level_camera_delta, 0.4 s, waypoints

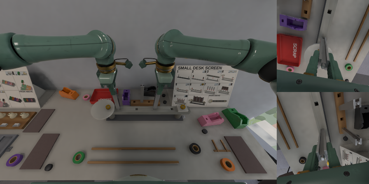R 101 325 315, 0 100 -1, -1 1 100, 20. L -121 326 313, -1 100 0, 1 0 -100, 20. Base. Head 0 47. Camera 592, 0 73 68, 100 0 0

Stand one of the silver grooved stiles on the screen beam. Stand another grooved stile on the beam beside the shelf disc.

R500510499500500500480 L500510499500500500480 B500500500
